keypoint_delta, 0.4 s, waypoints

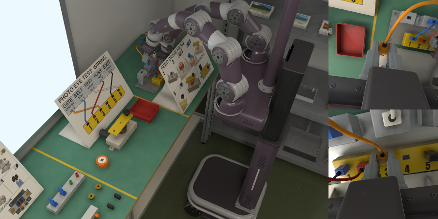R 3 1385 1651, -20 97 11, 47 0 89, 17. L -77 1187 1454, -27 95 13, 45 0 89, 17. Base. Camera 1456, 1 73 68, 100 -1 0

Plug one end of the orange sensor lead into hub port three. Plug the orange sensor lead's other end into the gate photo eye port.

R500506498503500505497500495 L500501501492499484507499515 B500500500
